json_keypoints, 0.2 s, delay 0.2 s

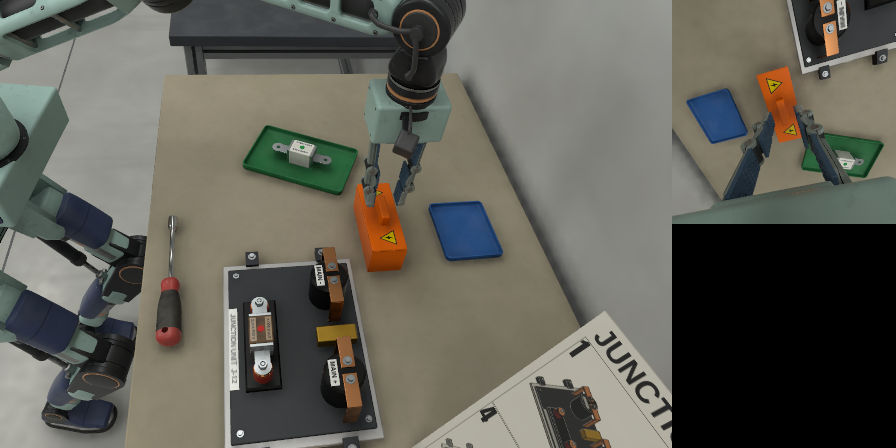R 682 -92 115, 0 0 -100, -99 -14 0, 34. Camera 555 -620 674, 7 63 -77, 100 0 9
{"arm": {"points": [682.4, -92.5, 235.2, 709.2, -88.6, 115.1, 655.3, -96.2, 115.2]}}

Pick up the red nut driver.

{"arm": {"points": [648.1, -128.7, 246.6, 677.8, -120.6, 126.6, 616.8, -129.3, 126.8]}}
